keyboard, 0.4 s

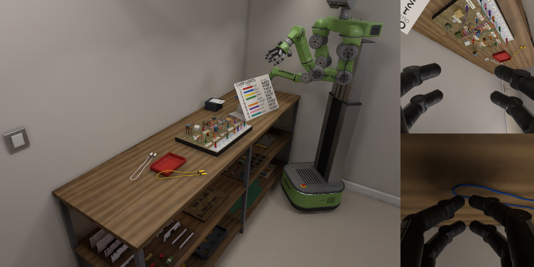R 544 877 2586, -54 77 34, -54 -1 -84, 4, tips 18 -10 146, 18 10 146, -18 10 146, -18 -10 147. L 473 448 1898, -68 71 -19, 27 0 -96, 61, tips 18 39 139, 18 -38 139, -18 -38 139, -18 38 139. Base. Camera 921, 0 47 89, 100 0 0

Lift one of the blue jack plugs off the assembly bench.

R> r28 L> x1
